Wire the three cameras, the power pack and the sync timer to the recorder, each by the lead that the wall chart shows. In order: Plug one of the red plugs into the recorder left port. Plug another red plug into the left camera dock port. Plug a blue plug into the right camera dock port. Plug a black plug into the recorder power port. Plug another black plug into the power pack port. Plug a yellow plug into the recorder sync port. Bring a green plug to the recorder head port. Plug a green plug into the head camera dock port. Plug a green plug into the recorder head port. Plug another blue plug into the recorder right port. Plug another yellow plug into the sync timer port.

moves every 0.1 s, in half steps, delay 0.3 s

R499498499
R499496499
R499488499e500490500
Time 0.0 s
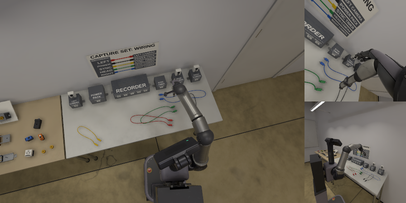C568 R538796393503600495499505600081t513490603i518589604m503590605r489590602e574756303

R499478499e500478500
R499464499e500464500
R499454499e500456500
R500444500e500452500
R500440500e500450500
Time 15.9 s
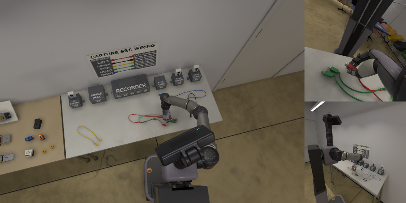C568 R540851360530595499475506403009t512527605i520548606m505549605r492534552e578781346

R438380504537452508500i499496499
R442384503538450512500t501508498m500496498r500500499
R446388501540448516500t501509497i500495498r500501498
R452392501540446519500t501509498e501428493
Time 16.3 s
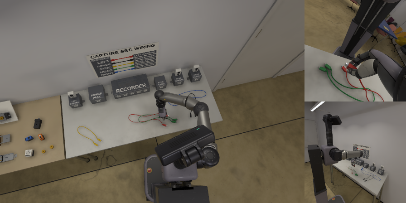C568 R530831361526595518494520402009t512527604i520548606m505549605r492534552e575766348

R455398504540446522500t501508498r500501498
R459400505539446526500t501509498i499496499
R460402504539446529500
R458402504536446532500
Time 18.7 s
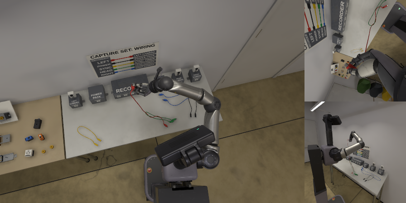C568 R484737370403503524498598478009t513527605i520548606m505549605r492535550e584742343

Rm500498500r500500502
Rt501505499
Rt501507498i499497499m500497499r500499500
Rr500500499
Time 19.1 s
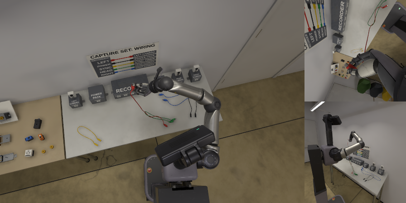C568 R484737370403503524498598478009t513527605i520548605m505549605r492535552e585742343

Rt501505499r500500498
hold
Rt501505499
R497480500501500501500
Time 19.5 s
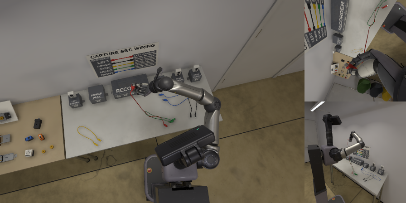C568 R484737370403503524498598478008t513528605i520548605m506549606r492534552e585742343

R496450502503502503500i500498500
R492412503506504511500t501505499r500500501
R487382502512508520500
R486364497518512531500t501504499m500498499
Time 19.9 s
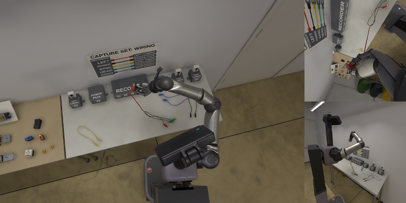C568 R484736370403503524498598478009t512527605i520548605m506549606r492534551e584741343

R489358495521514536500t501503499r500500501
R490362496524516542500i499499499
R490368499526516545500r500500501
R486370500529516545500r500500501
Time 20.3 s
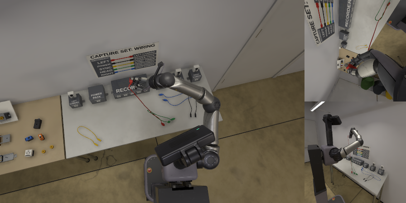C568 R483715371405489529484598486009t513527605i520548606m506550606r492534552e581733340

R484372499529516545500t501505499i500498500m499497499
R483368500529514545500t501508498i500496499m499496498r500500499
R484366499531512543500t501509498m499495498r500500498
R484366502529510539500t501507498m500496498
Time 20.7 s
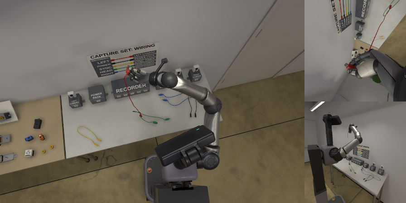C568 R481692370415460533459591504009t513527605i520548606m506549606r492534553e579727336

R483370500525510535500m500496499r500500498
R486388500519508526500t501506499i499497499m500497499r500501498
R489412500513506518500t501505499r500501499
R494442500i499498499
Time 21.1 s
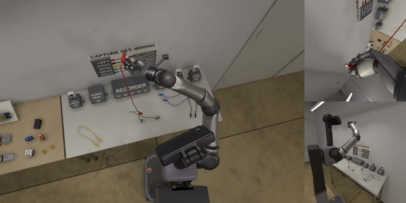C568 R479669371430435530438576522008t512528605i520548606m505549605r492534552e572721331

R499470501503502506500t502504499r500499501
Rm500498499r500499502
R500498500t501503499
Ri500498500r500500502
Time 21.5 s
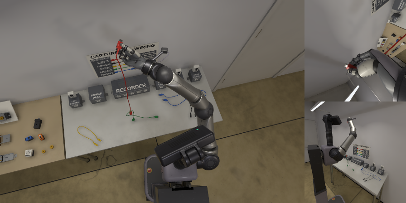C568 R478654371438426527432567529009t512527605i520548606m505549605r492535550e564718327

Rt501505499
Rt501507498i499497499m500497499r500501500
Rr500500499
Rt501506499r500500498
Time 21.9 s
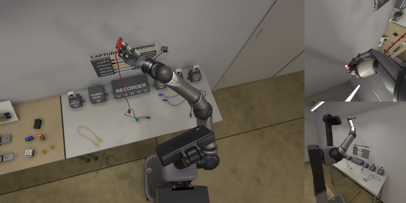C568 R478654371439425527431566529009t513527605i520548606m506549605r492534553e564718327

Ri500497499
Rt501506498
Rt501505498
Rm499498499
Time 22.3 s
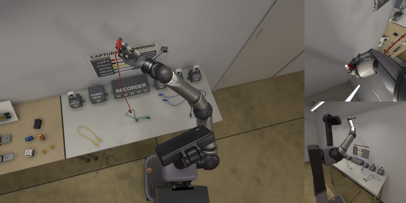C568 R478654371439425527431566529009t513527605i520548606m506549605r492534551e564718327

Rm499497499r500500501
Rt501508498i499496499m499496499r500501500
Rt501511497i499494498m500495498r500501498
Rt501512497
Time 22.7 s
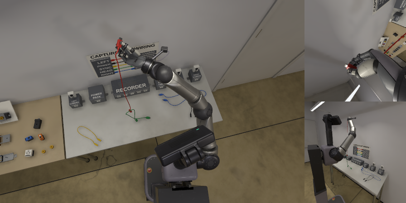C568 R478654371439425527431566529009t513527604i520548606m505549605r492534551e564718327

Rt501510497
Rt501509497i499495498r500501498
Rt501508498m500496499
Rt501507498i499496499r500500499
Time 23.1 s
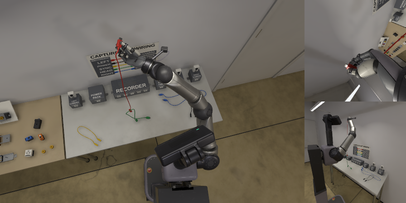C568 R478654371439425527431566529008t513528604i520548606m505549605r492535549e564718327

Ri499497499
Rr500499501
Rt501506499m499497499
Ri499497499r500499502
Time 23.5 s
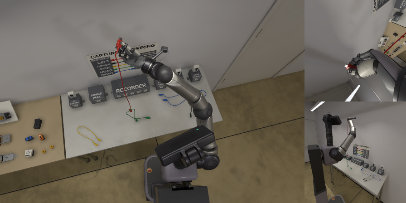C568 R478654371439425527431566529008t513527605i520548606m506549606r492536548e564718327

R497504497t501505499i499498499
R487526496496498499500m500498499r500500502
R473556496490498496500t501504499r500500502
R459588497480494492500t501503499r500500502
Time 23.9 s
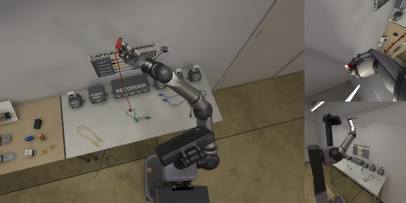C568 R478654371439425527431566529008t513527605i520548606m505549606r492535549e564718327

R448606497467492488500r500499502
R445614500459488485500t500505499
R445614500454486481500t500507498i500497499m500497499
R446614498456484483500t501509498i500496499r500501499e472540523
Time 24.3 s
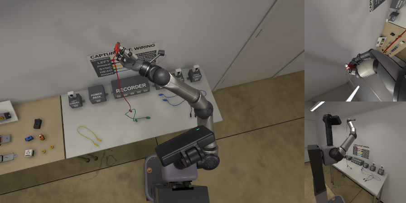C568 R473664370436429531433570523009t513527605i520548605m505549606r492535552e566721330

R449608498460484484500t501508498m500496498r500500498
R456592500470488488500r500500498
R466568501481492491500t501506498i499497499m499497498r500500498
R480538500491496495500t501505499m499497499r500501499
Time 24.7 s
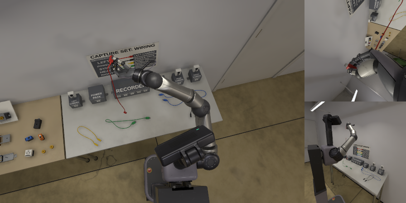C568 R463685371427446542440580497008t513528605i520548606m506549606r492534552e561727334

R491516497i499498499r500500501
Rt501506498i499497499r500500501
hold
hold
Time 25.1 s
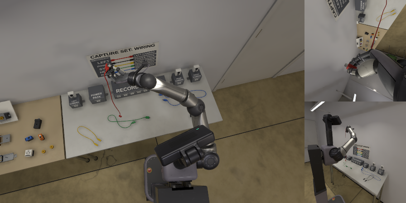C568 R457697371422455544444582485009t513527605i520548606m505549605r492535550e559730335

hold
Rt501509498i499495499m500495498r500500499
Rt501510497i499494498r500501498
hold
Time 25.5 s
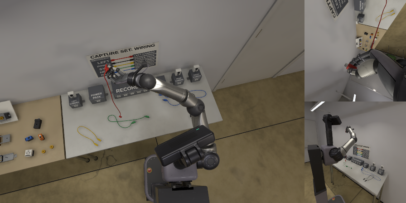C568 R457697371422455544444582485008t513528604i520548606m505549606r492535551e559730335

Ri499495498r500501498
Rt500508498i499496499m500496498
Rt500507498
hold
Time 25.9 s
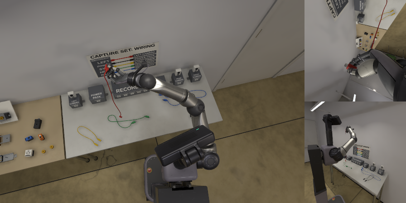C568 R457697371422455544444582485008t513528604i520548606m505549605r492535549e559730335

Ri500496499r500500501
Rt501506499i500497499m500497499
Rr500499501
Rt501506499r500499501
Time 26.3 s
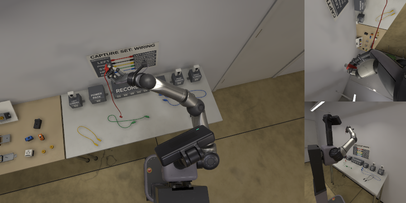C568 R457697371422455544444582485008t512528604i520548606m505549605r492536548e559730335

Rt501505499i500498499m499497499r500499502
Rt501504499m499498499
Rr500500502
Rt501503499i499499499r500500502
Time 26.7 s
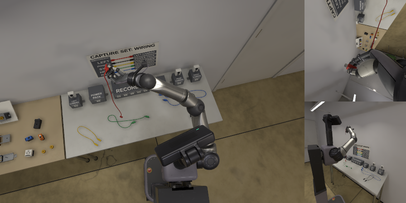C568 R457697371422455544444582485008t513527605i520548606m506549606r492535550e559730335

hold
Rr500499502 B503501504
Rt500507498i500497499m500497499r500500501 B512506515
Rt501511497i499495499m500495498r500500498 B525512532
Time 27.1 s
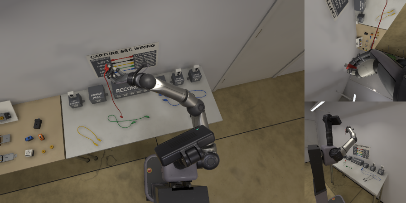C568 R457697371422455544444582485009t513527605i520548605m505549605r492535552e559730335

Rt501512497i499494499m500494498 B537518548
B546523560
Rt501510497m500495498r500500498 B552527567
Rt501507498i499496498m500496498r500500498 B555528570
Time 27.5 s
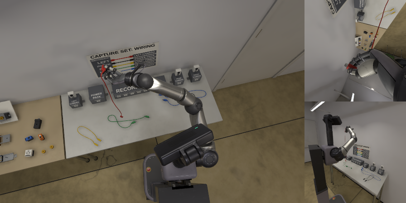C568 R448696371420455539445582482008t513528605i520548606m505549605r492534552e547730345

Rt500506498m500497498r500501498 B553528569
Rt500505499i500497499m500497499r500501500 B548525563
Rt500504499i500498500m500498500r500500501 B540520552
Rt501505499r500500502 B529514538
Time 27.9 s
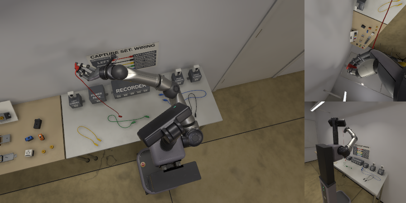C568 R413697374414455523450582471008t513528605i520548606m505549605r492534549e516730366

Rt501504499 B516508521
Rr500499502
Rt501503499r500499502
Ri499498499
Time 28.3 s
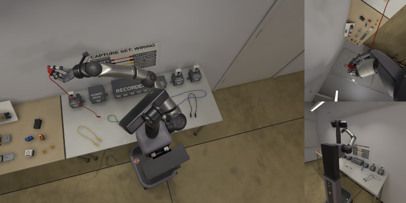C568 R388697370411455510455582465009t512527605i520548606m506550606r492535550e496730375

Rr500500502
R493504504t501503499i500499499
hold
hold
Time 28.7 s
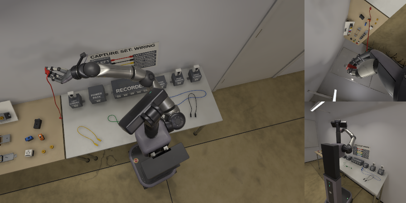C568 R390696368411455510454582465009t513527605i520548606m506549606r492534553e497730375

Rt501506499i499497499m499497498
Rt501508498i499496499m499496497r500500498
Rt501509498m500495498
Rr500500498
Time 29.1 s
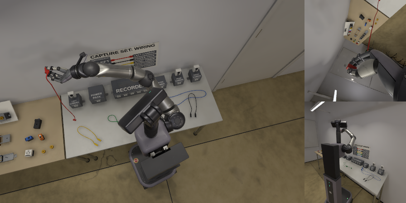C568 R389697369411455510455582465009t513527605i520548605m506549606r492534554e496730375

Ri499496499r500500498
Rm499496498r500500498
Rt500506498i499497499m499497498
Rt500505499r500501499
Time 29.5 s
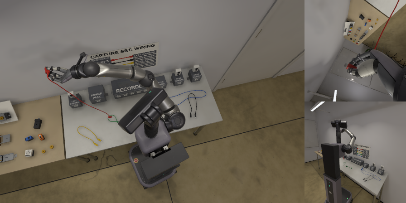C568 R389697369411455510455582465008t513528605i520548606m506549606r492534552e496730375

Rt500504499m500498499r500501500
Ri500498499r500500501
hold
Rr500500501
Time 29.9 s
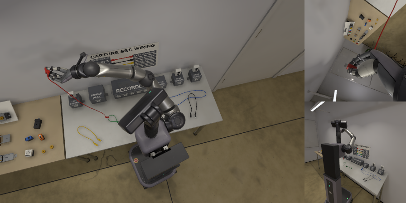C568 R389697369411455510455582465009t513527605i520548606m505549605r492535550e496730375

Rt501506498m500497499
Rt501507498i500497499
Rm500496499
Rt501508498i499496499m500495498r500500499
